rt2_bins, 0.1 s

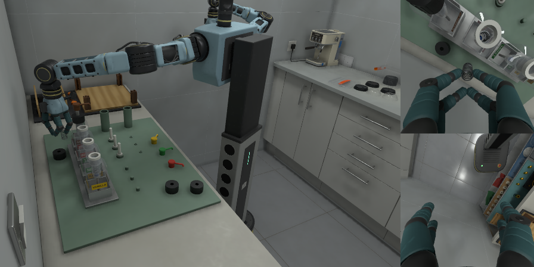R 339 -331 348, 0 0 -100, 0 100 0, 112, tips 19 -66 131, 19 66 131, -19 66 131, -19 -66 131. L 266 702 183, 0 1 -100, -99 -11 -1, 15, tips 18 16 130, 19 -16 131, -19 -7 128, -19 6 127. Base. Camera -693 1189 736, 50 -72 -48, -80 -60 6

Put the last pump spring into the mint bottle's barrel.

0 128 128 128 128 128 128 0 128 128 128 128 128 128 128 128 128 128 128 128 113 125 137 128 128 119 253 128 128 128 128 128 128 128 128 128 128 128 128 128 128 128
